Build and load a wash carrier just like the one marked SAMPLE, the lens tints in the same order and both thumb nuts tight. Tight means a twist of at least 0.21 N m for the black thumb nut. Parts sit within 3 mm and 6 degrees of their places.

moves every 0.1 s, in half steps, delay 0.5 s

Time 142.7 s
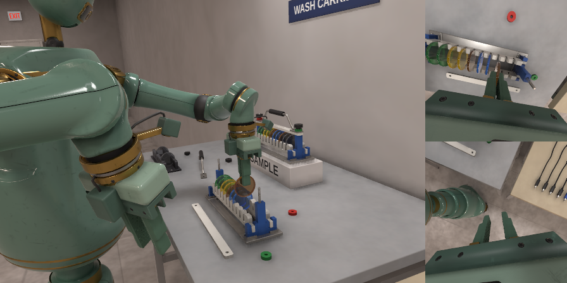C514 R474563351516596525584500446026e406513296 L515581451500600500535500406004e489540517

L500526500
L500522500
L497512499
hold
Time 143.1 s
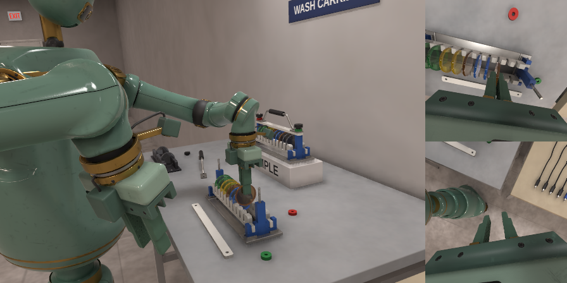C514 R474563351516596525584500446026e406513296 L515588451500600500535500406004e487544517

L498502501
hold
L498502501501500502514
L498502501500500500510
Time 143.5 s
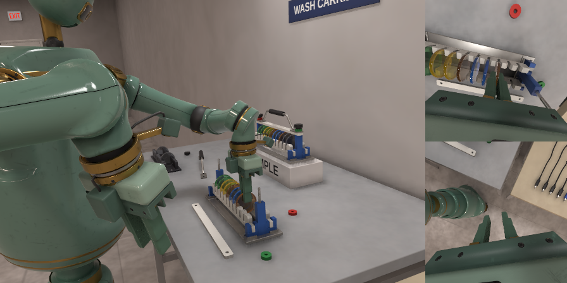C514 R474563351516596525584500446026e406512296 L515594451500600500535500406004e485549516

hold
L500498500500500500500
L500494500
L500476500
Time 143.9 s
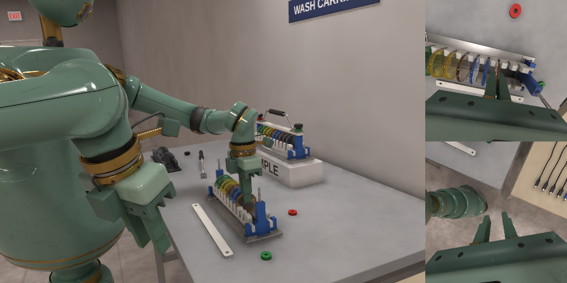C514 R474563351516596525584500446026e406512296 L515594451500600500535500406006e485549516

L499454503
L496434506
L490422516
L477424545e503446547
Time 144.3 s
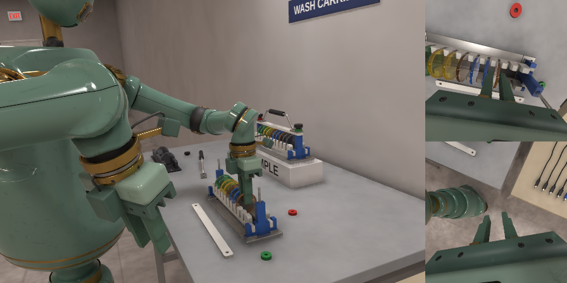C514 R474563351516596525584500446026e406512296 L515594451500600500535500406014e485549516

L461436575e485456574
L450456596e465468596
L444476608e446476603
L441494612e429486604
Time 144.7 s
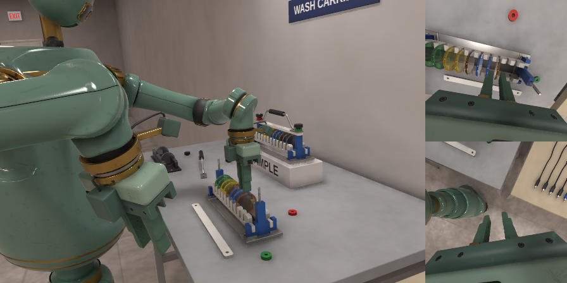C514 R474563351516596525584500446026e406512296 L514583452501600500535500406014e487543518

L440504612e415492603
L440508612e403490597
L440510612
L440510612
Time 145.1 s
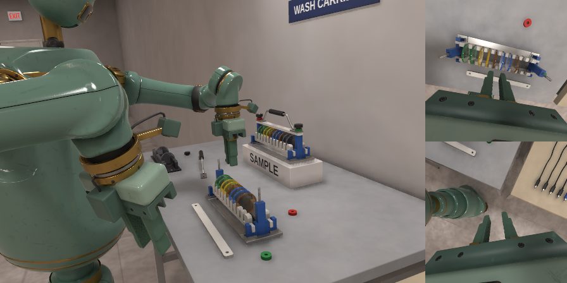C514 R474563351516596525584501446026e406513296 L506571468501600499535499406014e484533532

L440510612
L440510612501498502500
L441510614
L443508611
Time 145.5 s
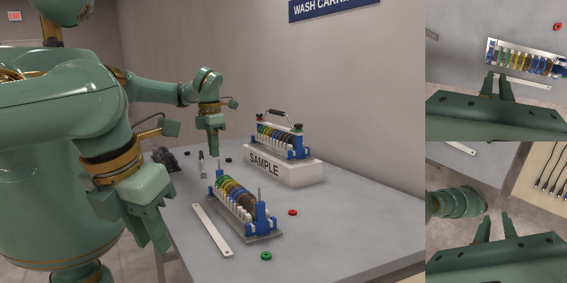C514 R474563351516596525584501446026e406513296 L493572492501600499535499406014e467531554

L442508609
L441508610e385416483
L441508612e390440476
L443510611e406456473
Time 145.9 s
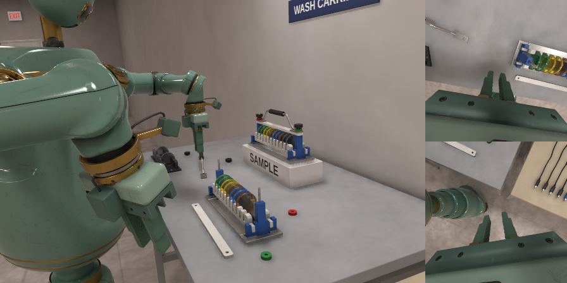C514 R474563351516596525584501446026e406513296 L480574515501600499536499407014e438519571

L443510611e421468472
L443508611e433480473
L441508612e441492476
L442510609e453502481
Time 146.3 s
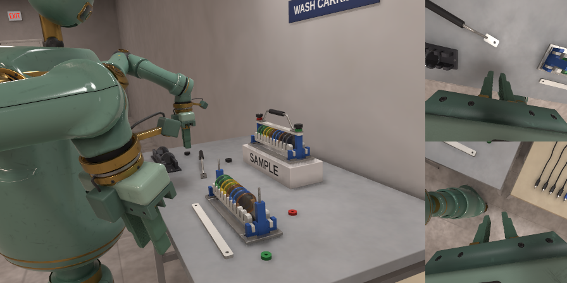C514 R474563351516596525584501446026e406512296 L468576539501600500536499407014e411497571

L442510609e464508486
L443510611e473514491
L443508611e480518496
L447508604e487522500
